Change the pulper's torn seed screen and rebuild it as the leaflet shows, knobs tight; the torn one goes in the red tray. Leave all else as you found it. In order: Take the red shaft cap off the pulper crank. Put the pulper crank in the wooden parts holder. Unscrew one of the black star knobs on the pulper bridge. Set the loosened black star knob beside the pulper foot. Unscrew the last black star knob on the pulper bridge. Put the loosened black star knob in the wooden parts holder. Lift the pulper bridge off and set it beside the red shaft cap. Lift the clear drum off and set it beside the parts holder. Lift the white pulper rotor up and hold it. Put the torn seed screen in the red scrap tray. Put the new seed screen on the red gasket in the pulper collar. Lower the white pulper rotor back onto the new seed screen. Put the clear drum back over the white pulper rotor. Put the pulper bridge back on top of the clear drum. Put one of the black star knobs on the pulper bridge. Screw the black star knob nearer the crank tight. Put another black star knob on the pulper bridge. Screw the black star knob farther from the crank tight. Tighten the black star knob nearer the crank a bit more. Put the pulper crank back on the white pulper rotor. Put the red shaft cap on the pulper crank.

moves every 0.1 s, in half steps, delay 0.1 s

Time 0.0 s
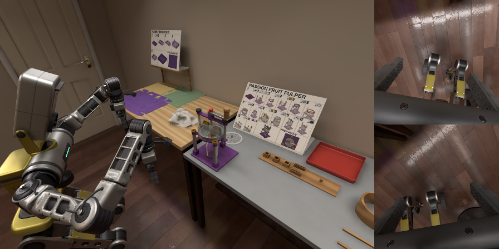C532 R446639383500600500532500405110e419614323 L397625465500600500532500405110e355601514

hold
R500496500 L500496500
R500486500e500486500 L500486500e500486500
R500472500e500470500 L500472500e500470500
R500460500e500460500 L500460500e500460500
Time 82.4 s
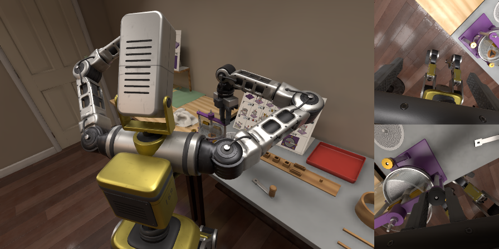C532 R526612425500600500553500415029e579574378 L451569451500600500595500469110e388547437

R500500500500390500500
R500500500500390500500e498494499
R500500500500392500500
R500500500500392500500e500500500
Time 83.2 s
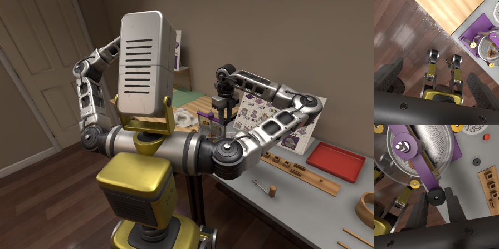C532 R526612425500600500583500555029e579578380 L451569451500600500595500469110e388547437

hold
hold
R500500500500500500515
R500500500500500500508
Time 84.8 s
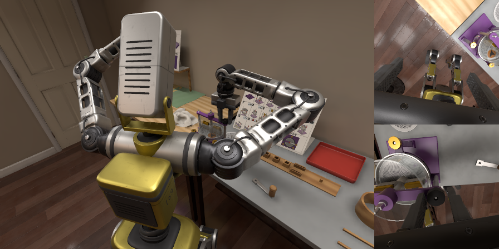C532 R526612425500600500571500429037e578573378 L451569451500600500595500469110e389547437

R500500500500612500500e499482493
R500500500500612500500
R500500500502612501500
R500500500500612500500
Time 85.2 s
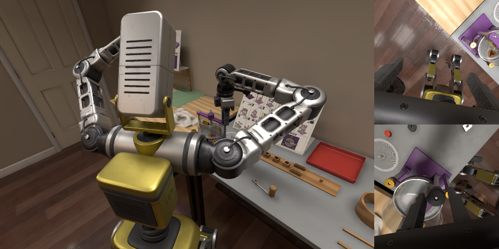C532 R526612425500600500495500400037e578570377 L451569451500600500595500469110e388547437

R500500500500612500500e497482492
R500500500500612500500
R500500500500612500500
R500500500500612500500e496482494
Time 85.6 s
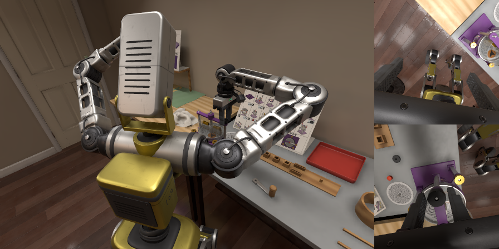C532 R526612425500600500422500437037e578567375 L451569451500600500595500469110e389547437

R500500500500612500500
R498498499500612500500
R500500500500612500500
R500500500500612500500e495480491
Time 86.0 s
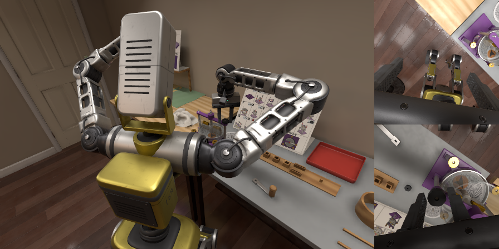C532 R526612425500600500401500515037e577563374 L451569451500600500595500469110e388547437

R500500500500612500500
R500500500500612500500
R500500500500612500500
R500500500500612500500e490476492
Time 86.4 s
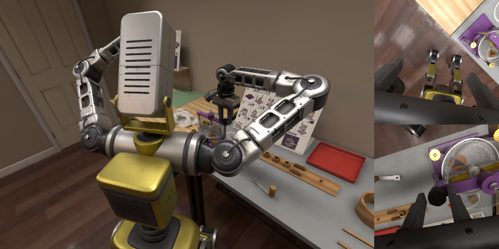C532 R526612425500600500445500584037e576560372 L451569451500600500595500469110e388547437

R500500500500612500500
R500498500500612500500
R500500500500604500500
R500500500500566500500
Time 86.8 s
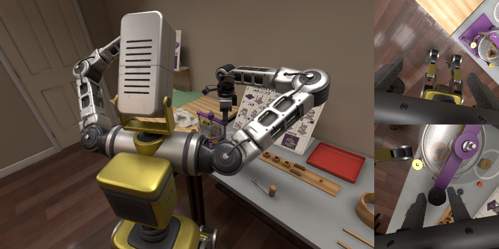C532 R526612425500600500524500597037e574555371 L451569451500600500595500469110e388547437

R500500500500524500500
hold
hold
R500500500500500500463
hold
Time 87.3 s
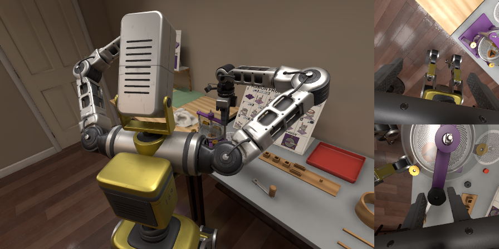C532 R526612425500600500543500590037e574554370 L451569451500600500595500469110e388547437

hold
hold
R498500499500474500500
R498500499500430500500e503508503
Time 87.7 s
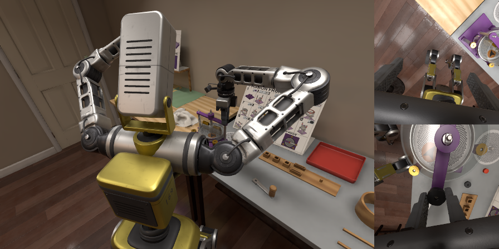C532 R526612425500600500543500590029e574554370 L451569451500600500595500469110e388547437

R498500499500398500500
R498500499500388500500
R499500497500386500500
R499500497500386500500e506516507
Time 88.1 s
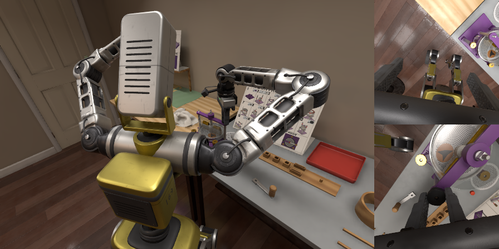C532 R526612425500600500491500600029e575557371 L451569451500600500595500469110e388547437

R499500497500386500500
R499500497500388500500
R499500497500388500500
R499500497500386500500e504516506
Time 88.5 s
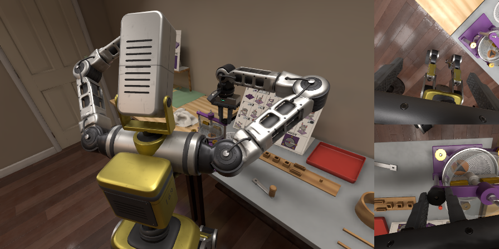C532 R526612425500600500420500560029e576561373 L451569451500600500595500469110e388547437

R501500498500386500500
R501500498500386500500
R501500498500386500500
R501500498500386500500e503510503
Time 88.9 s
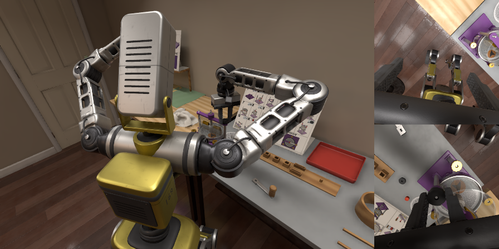C532 R526612425500600500404499471029e577565375 L451569451500600500595500469110e388547437

R502500496500386500500
R502500496500386500500
R501500498500386500500
R501500498500388500500
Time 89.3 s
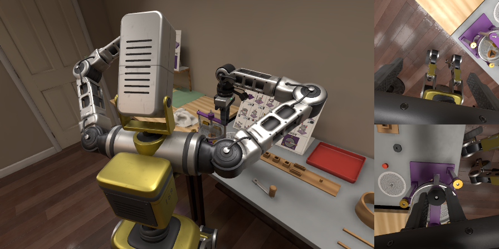C532 R526612425500600500458500409029e578568376 L451569451500600500595500469110e388547437

R501500498500388500500e503512503
R503500499500388500500
R503500499500388500500
R503500499500388500500e501510503
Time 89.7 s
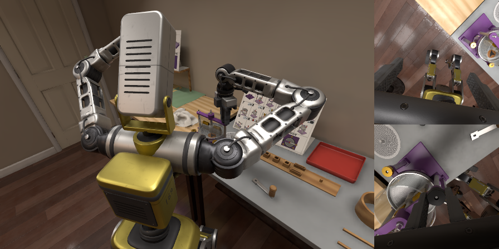C532 R526612425500600500539500408029e578571377 L451569451500600500595500469110e388547437

R501500498500388500500
R500500500500388500500
R500502500500386500500
R500502500500386500500e500510504
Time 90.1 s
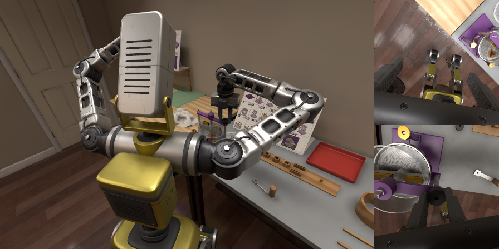C532 R526612425500600500590500457029e578574379 L451569451500600500595500469110e388547437

R500502500500388500500
R500502500500388500500
R500502500500412500500
R500502500500456500500
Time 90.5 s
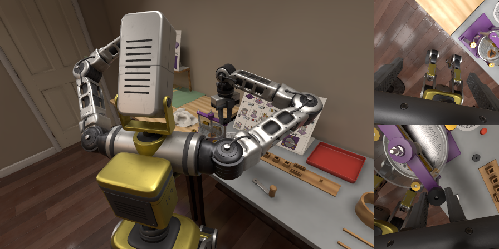C532 R526612425500600500588499548029e579577380 L451569451500600500595500469110e388547437

hold
hold
R500502500500502500514
R500502500500502500508
